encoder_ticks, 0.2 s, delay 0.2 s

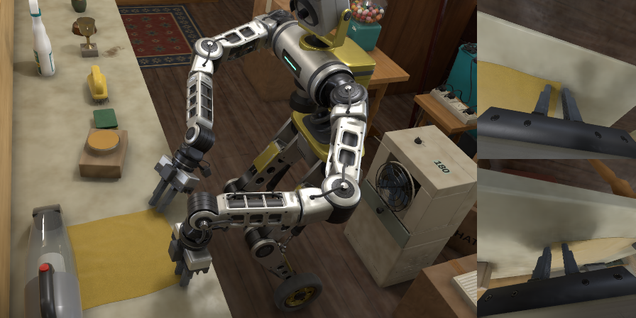R joints 86 -18 -109 57 -122 52 -110, 540 202 17, 59 26 -77, -41 91 0, 22. L joints 69 59 -69 74 76 -80 17, 531 427 15, 17 1 -99, -7 100 0, 22. Torso joints 330. Camera 703 980 883, -33 -68 -65, -93 34 12
3030,1845,805,2702,658,2641,794,22,2829,2720,1261,2885,2913,1142,2243,22,330

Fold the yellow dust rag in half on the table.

3026,1837,803,2691,656,2642,798,19,2827,2719,1260,2888,2912,1144,2246,19,330
